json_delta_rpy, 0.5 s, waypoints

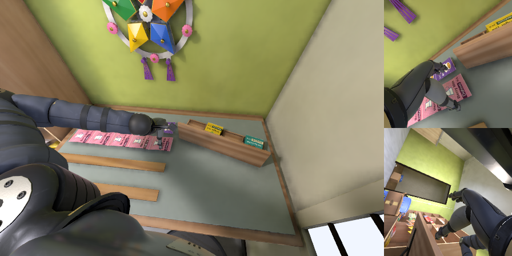R -10 204 -26, 7 100 -1, -94 7 33, 96, tips 15 -12 123, 21 106 124, 4 106 125, -13 107 122, -28 104 102. L 429 333 81, 2 -3 -100, -94 -33 -1, 96, tips 15 11 123, 21 -105 124, 4 -105 125, -13 -106 122, -28 -103 103. Base. Head 26 49. Camera 120 35 603, 60 29 -75, 44 -90 0

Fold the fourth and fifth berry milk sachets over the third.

{"right": {"position": {"x": 0.1, "y": -0.4, "z": 0.2}, "thumb": {"thumb_x": 0.0, "thumb_y": 0.1, "thumb_z": 0.0}, "index": {"index_x": 0.0, "index_y": -0.1, "index_z": 0.0}, "middle": {"middle_x": 0.0, "middle_y": -0.1, "middle_z": 0.0}, "ring": {"ring_x": 0.0, "ring_y": -0.1, "ring_z": 0.0}, "little": {"little_x": 0.0, "little_y": -0.1, "little_z": 0.0}}, "left": {"position": {"x": 2.0, "y": 0.8, "z": -58.7}, "rotation": {"roll": 0.1, "pitch": 0.0, "yaw": -0.1}, "grip": 0.99, "thumb": {"thumb_x": 0.0, "thumb_y": 0.1, "thumb_z": 0.0}, "index": {"index_x": 0.0, "index_y": -0.1, "index_z": 0.0}, "middle": {"middle_x": 0.0, "middle_y": -0.2, "middle_z": 0.0}, "little": {"little_x": 0.2, "little_y": -0.8, "little_z": -0.8}}, "base": {"forward": 0.1, "left": 0.0, "turn_left": 0.0}}
